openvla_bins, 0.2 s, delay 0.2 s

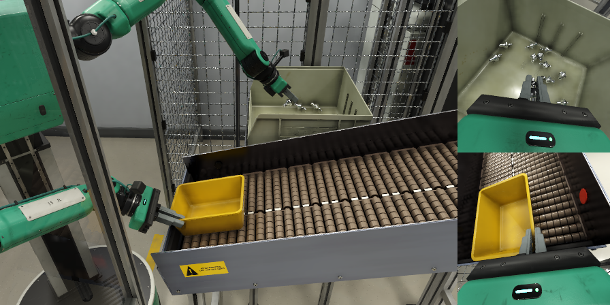R -132 182 896, 86 39 32, -4 68 -74, 7. L 234 -198 1221, 71 46 53, 25 54 -80, 11. Camera 1568, -2 -83 -56

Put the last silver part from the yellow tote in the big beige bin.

128 128 128 128 128 128 0 134 147 145 128 127 129 1
